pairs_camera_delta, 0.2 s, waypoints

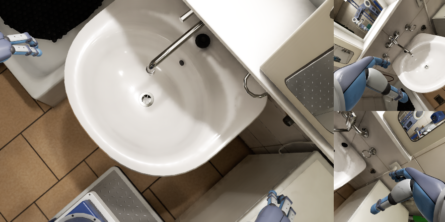R 152 182 596, 0 14 99, 76 -65 9, 81, tips 13 -10 103, 18 89 104, 3 90 105, -11 90 102. L -271 -79 605, 0 14 99, -76 65 -9, 81, tips 13 9 104, 20 -87 105, 5 -88 105, -9 -33 57. Camera 1861, 0 -14 -99

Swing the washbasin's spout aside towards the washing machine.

R: position x=+0 y=+0 z=+0 | L: position x=+15 y=-7 z=+20 rotation rx=+0.4 ry=+1.5 rz=+3.0 grip=-21 thumb thumb_x=+0 thumb_y=-14 thumb_z=+1 index index_x=+0 index_y=+14 index_z=+1 middle middle_x=+0 middle_y=+13 middle_z=+0 ring ring_x=+0 ring_y=+0 ring_z=-1
